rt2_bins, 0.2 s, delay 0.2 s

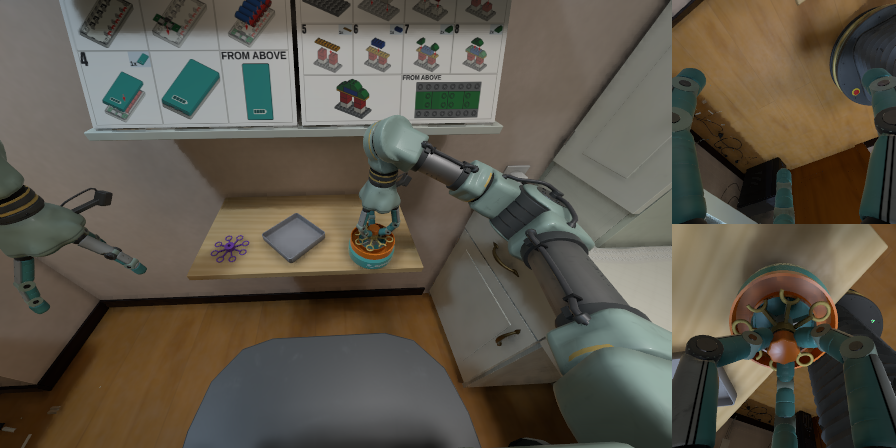R 512 -123 99, 0 0 -100, -100 -9 0, 23, tips 0 -20 145, 17 9 144, -16 11 144. L 377 452 150, 0 0 -100, 0 -100 0, 142, tips 0 82 147, 71 -41 147, -71 -41 147. Base. Head -3 44. Camera 106 -3 518, 72 -4 -70, -5 -100 0

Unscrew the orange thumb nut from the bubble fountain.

0 128 128 128 128 128 190 241 128 128 128 128 128 128 128 128 128 128 128 128 128 128 128 0 128 128 128 128 128 128 128 128 128 128 128 128 128 128
